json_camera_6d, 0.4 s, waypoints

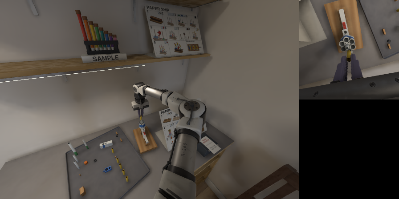R -66 117 745, -1 85 52, -92 20 -33, 10. Base. Head 0 31. Camera 698, 0 -85 -52
{"arm": {"position": [-0.066, 0.117, 0.745], "rotation": [0.386, 0.483, -0.786, -0.922, 0.195, -0.333], "gripper": 0.010}, "base": [0.000, 0.000, 0.000], "head": [-0.002, 0.548]}

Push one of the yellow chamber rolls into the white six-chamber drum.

{"arm": {"position": [-0.065, 0.125, 0.749], "rotation": [0.386, 0.482, -0.786, -0.923, 0.195, -0.333], "gripper": 0.007}, "base": [0.000, 0.000, 0.000], "head": [0.001, 0.546]}
